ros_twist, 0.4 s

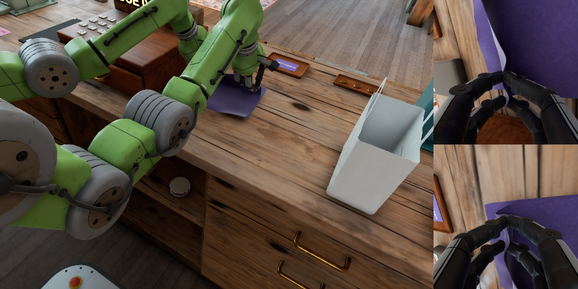R 739 -204 952, 45 -4 -89, -89 8 -45, 0, tips 18 -3 148, 18 8 149, -18 3 147, -18 -8 148. L 733 -51 951, 50 -12 -86, -84 19 -51, 0, tips 19 2 147, 18 -8 149, -18 -6 147, -18 5 147. Camera 51 -458 1414, 63 32 -71, 51 -86 7

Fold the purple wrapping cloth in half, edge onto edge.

right_twist: {linear: {x: 0.021, y: -0.001, z: 0.002}, angular: {x: -0.01, y: -0.04, z: 0.00}}
right_gripper: {position: 0.000}
right_thumb: {thumb_x: 0.000, thumb_y: -0.043, thumb_z: 0.016}
right_index: {index_x: 0.000, index_y: 0.052, index_z: 0.023}
right_middle: {middle_x: 0.000, middle_y: 0.047, middle_z: 0.025}
right_ring: {ring_x: 0.000, ring_y: -0.046, ring_z: 0.024}
left_twist: {linear: {x: 0.019, y: -0.001, z: 0.004}, angular: {x: 0.01, y: -0.05, z: -0.02}}
left_gripper: {position: 0.000}
left_thumb: {thumb_x: 0.001, thumb_y: 0.040, thumb_z: 0.013}
left_index: {index_x: 0.000, index_y: -0.049, index_z: 0.023}
left_middle: {middle_x: 0.000, middle_y: -0.045, middle_z: 0.022}
left_ring: {ring_x: 0.000, ring_y: 0.046, ring_z: 0.021}
